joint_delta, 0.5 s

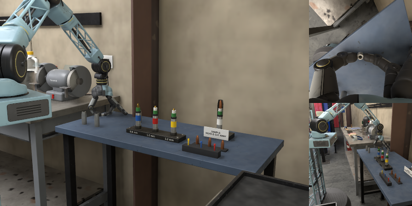R joints -46 54 -28 95 35 40 26, 690 320 5, 0 0 -100, 90 -43 0, 13, tips 0 -20 159, 30 125 157, 0 16 161, -30 124 158. Torso joints 559. Camera -339 -1160 449, 68 70 -20, 72 -69 0

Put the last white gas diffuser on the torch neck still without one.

R498491497505497504501487t500505497i500488509m500492496r500490508
